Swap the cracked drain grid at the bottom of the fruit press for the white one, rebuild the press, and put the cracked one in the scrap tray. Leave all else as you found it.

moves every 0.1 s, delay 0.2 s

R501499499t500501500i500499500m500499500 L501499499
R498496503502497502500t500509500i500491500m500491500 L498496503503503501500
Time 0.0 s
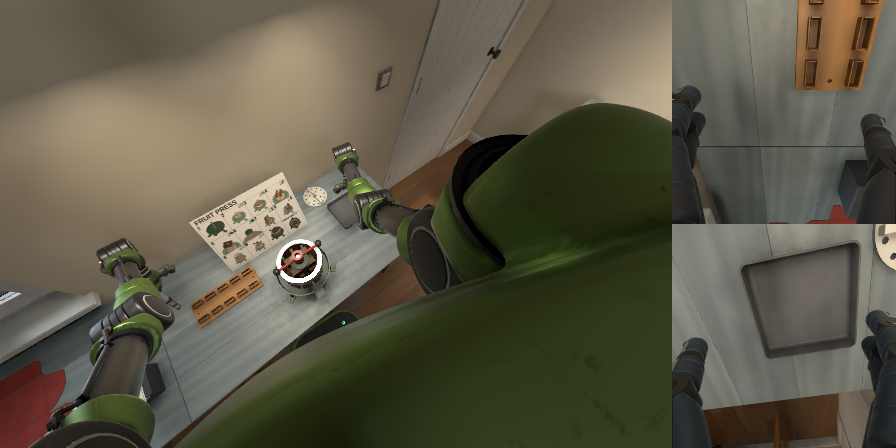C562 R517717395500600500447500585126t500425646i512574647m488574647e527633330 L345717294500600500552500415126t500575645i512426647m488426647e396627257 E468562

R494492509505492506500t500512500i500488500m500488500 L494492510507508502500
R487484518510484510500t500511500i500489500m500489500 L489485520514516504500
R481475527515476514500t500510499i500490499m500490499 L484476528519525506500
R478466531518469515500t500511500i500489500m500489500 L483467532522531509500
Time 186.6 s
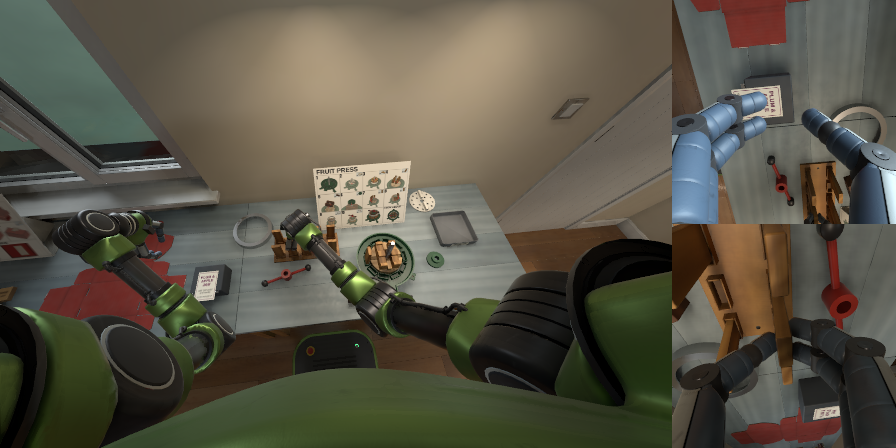C559 R454706350475596488513491401006t500488644i512511646m488511646e529649276 L361659326483599501508500600029t500524645i512477646m488478647e422651259 E494559

R501506499
R501506499
hold
hold
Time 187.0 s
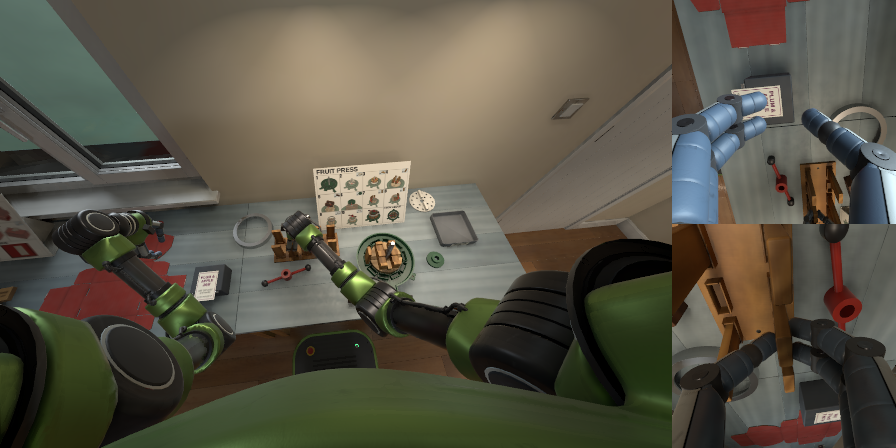C559 R454708350475596488513491401006t500488644i512511646m488511646e529649276 L361659326483599501508500600029t500524645i512477646m488478647e422651259 E494559

hold
R501500499
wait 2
Rt500509497i500492497m500491497
Rt500499500i500499500m500499500
Rt500499500i500501500m500501500
R501499499t500498500i500503500m500503500
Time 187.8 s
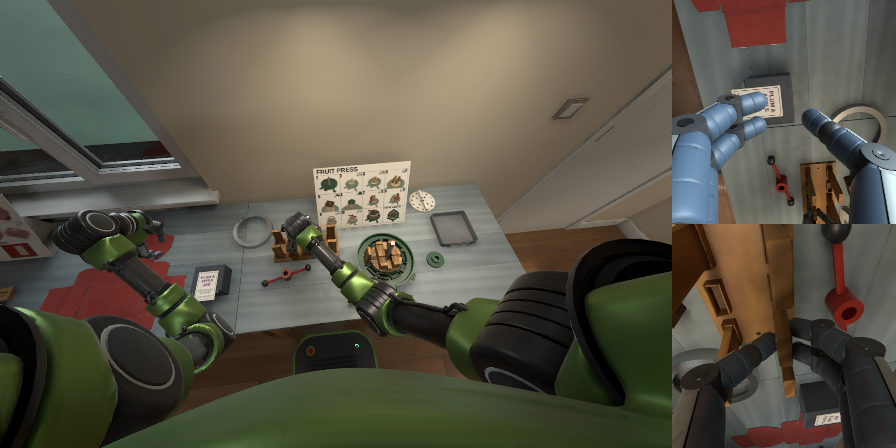C559 R454709350475596488513491401009t500486645i512512646m488511647e529649276 L361659326483599501508500600029t500524645i512477646m488478647e422651259 E494559

R501498499t500497500i500504500m500504500
R501494499
R501484499i500503500m500504500
R503472499
R508459498500502500500t500499500i500502500
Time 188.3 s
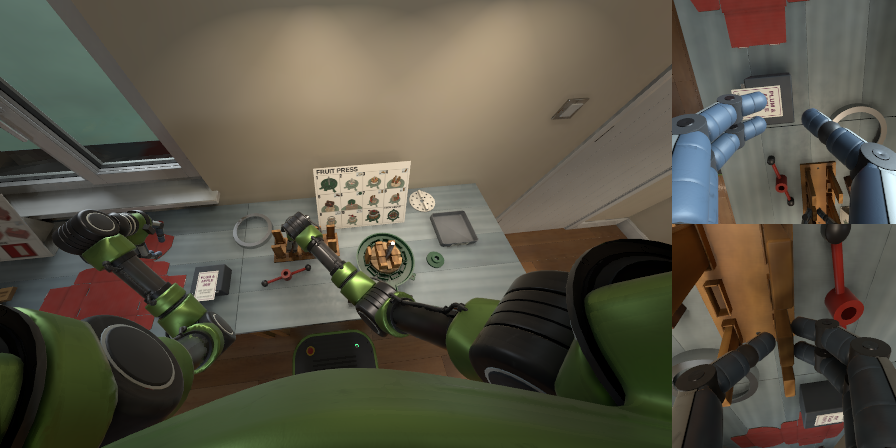C559 R454708350475596488513491401015t500483645i512515646m488515647e529649276 L361659326483599501508500600029t500524645i512477646m488478647e422651258 E494559

R515451497500506500500t500499500
R526452495500513501500
R537459492500519502500t500499501
R545468490500523502500
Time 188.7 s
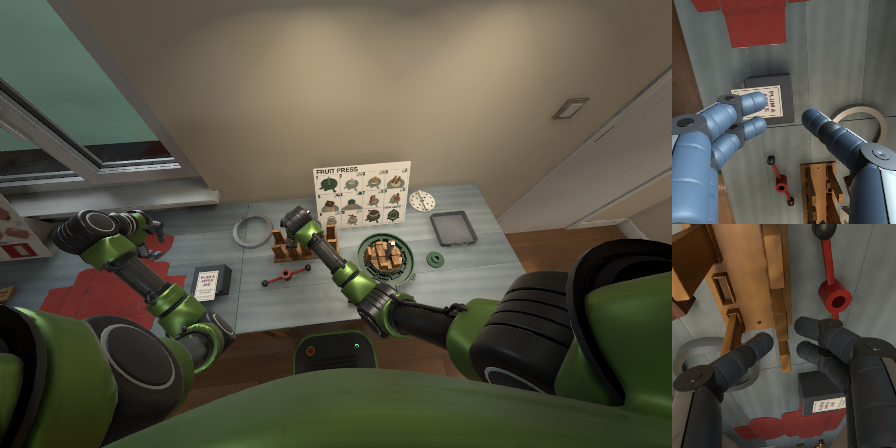C559 R456696349475596489510491401018t500482645i512517646m488518647e531650274 L361659326483599501508500600029t500524645i512477646m488478647e422651258 E494559

R549476489500525502500
R549481489500525502500
R549484490500526502500
R549486491500526502500
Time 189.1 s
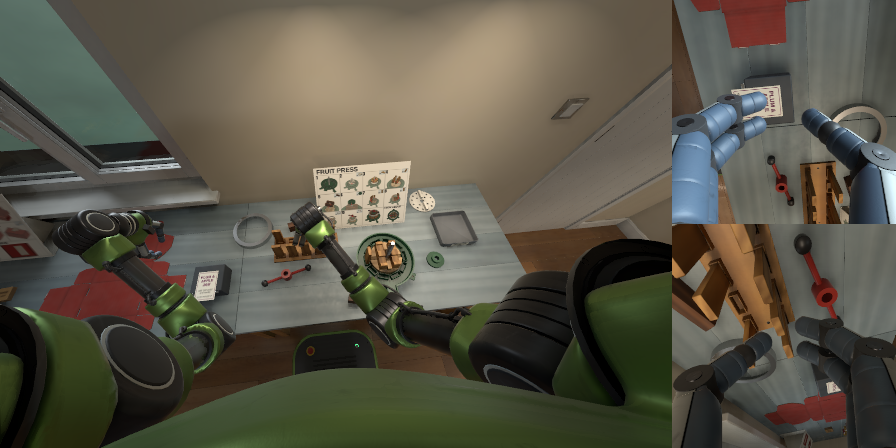C559 R469686347470595496486491401020t500481646i512518646m488518647e539653267 L361659326483599501508500600029t500524645i512477646m488478647e422651259 E494559

R549487491501526501500
R549488491501526501500
R549489491501526501500
R548489491501526501500
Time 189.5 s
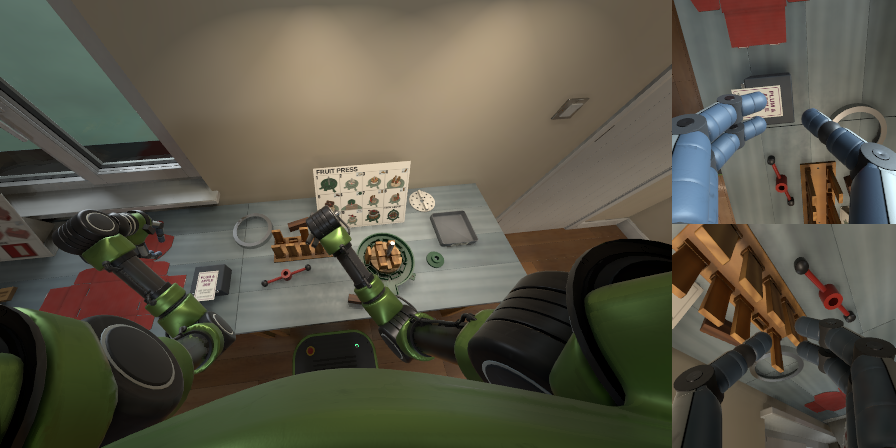C559 R484682344468595505460491409020t500481646i512518646m488518647e546655260 L361659326483599501508500600029t500524645i512477646m488478647e422651259 E494559

R548490491501526501500
R548490491501526501500
R548490490502526501500
R548489490502526501500
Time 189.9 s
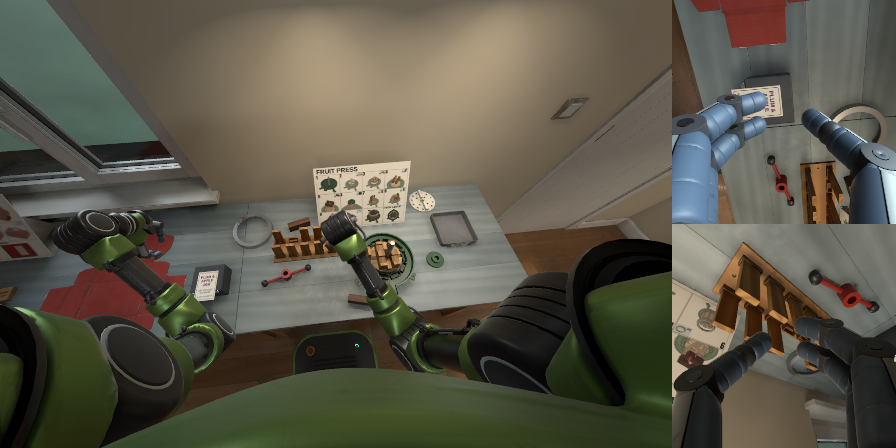C559 R499679342470594515436491424020t500481646i512518646m488518647e551656253 L360659326483599501508500600029t500524645i512477646m488478647e422651259 E494559

R548489490502525501500
R548490491502526501500
R547492490502526500500
R545498490501526500500
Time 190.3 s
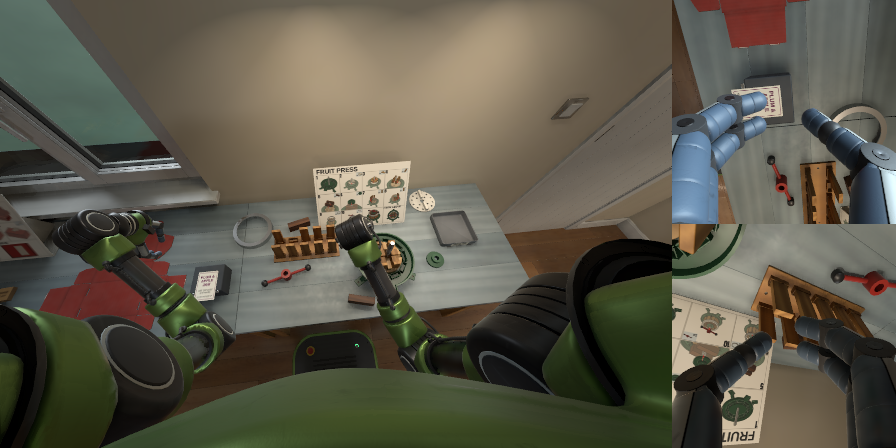C559 R513675340473593525418492444020t500481646i512518646m488518647e555656247 L360659326483599501508500600029t500524645i512477646m488478647e422651259 E494559

R542505491501526500500
R535517492501525500500
R526529495501523500500
R516543496501517500500
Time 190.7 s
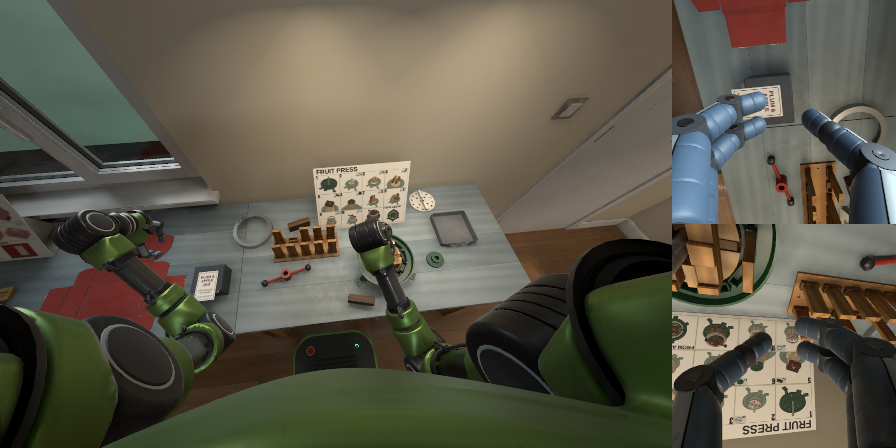C559 R527675337481593533405492469020t500481646i512518646m488518647e557655242 L360659326483599501508500600029t500524645i512477646m488478647e422651259 E494559

R508551497
R504549497
R502542498
R501527498
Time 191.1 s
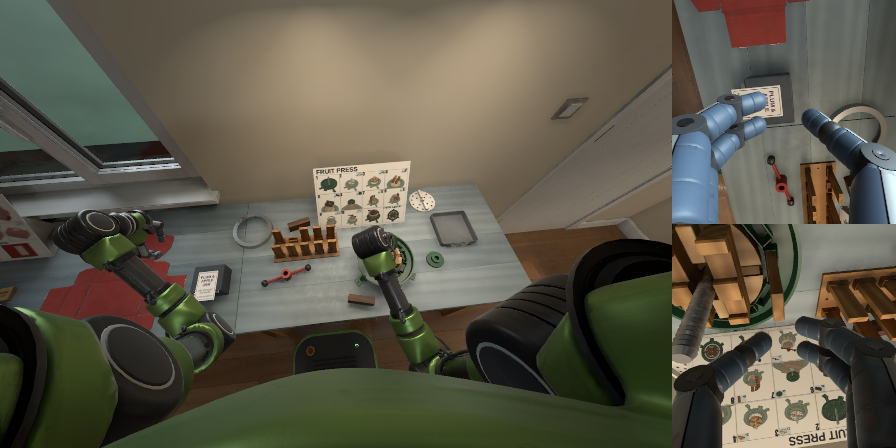C559 R532688336487592536401492486020t500481646i512518646m488518647e559655238 L360659326483599501508500600029t500524645i512477646m488478647e422651259 E494559

hold
hold
hold
hold
